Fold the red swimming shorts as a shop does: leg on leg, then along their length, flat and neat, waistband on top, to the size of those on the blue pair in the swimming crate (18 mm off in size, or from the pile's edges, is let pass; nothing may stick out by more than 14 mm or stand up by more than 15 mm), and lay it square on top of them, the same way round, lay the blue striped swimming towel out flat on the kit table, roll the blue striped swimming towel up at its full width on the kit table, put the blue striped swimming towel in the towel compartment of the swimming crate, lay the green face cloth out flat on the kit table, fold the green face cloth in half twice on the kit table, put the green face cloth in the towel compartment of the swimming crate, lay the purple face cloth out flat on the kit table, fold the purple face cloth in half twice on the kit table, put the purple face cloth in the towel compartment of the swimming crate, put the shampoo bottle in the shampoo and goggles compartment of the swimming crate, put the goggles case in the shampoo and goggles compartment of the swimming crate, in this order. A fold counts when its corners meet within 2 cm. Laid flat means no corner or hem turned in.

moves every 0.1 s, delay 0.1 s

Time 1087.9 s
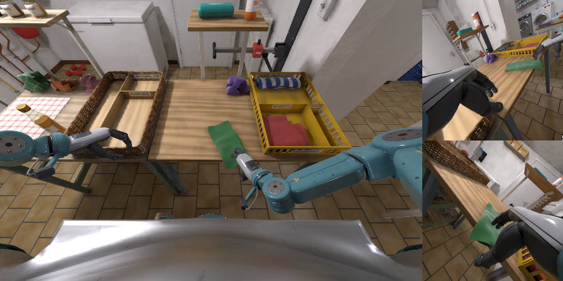C557 R526631307489595530468468589084t515497624i521596625m504596625e604562287 L425600307540592499451520415024t515473624i521433626m504433626e363530232 E500557

R507512511516498506500t500501500m500499500e509519476
R505510511516498505500e503516483
R502509510515498505500
R499508510510498504500
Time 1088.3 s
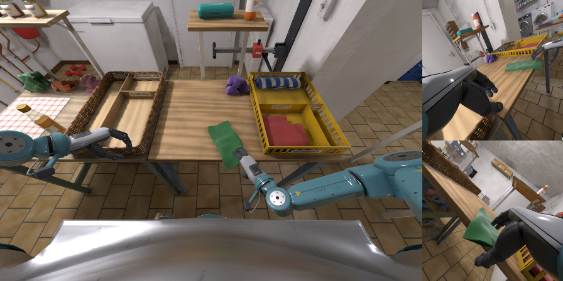C557 R529636313480584550469446579082t515498624i521595625m504595625e608569278 L425600307540592499451520415024t515473624i521433626m504433626e363530232 E500557

R497507510505499502500
R495505511503500501500
R494504512502500501500
R494502513
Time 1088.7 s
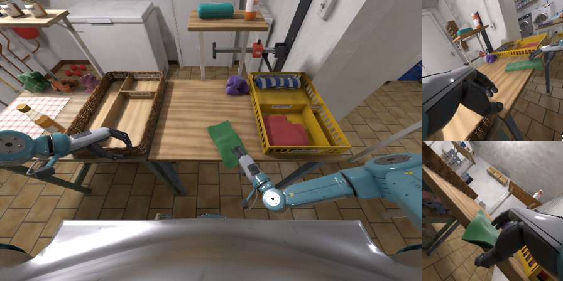C557 R527638317477579556470439573082t515498624i521595625m504595625e605573277 L425600307540592499451520415024t515473624i521433626m504433626e363530232 E500557

R494501514
R495499513501500500500
R497498511t500504500i500497500m500497500
R499496505500500500500i500498500m500499500e499496505
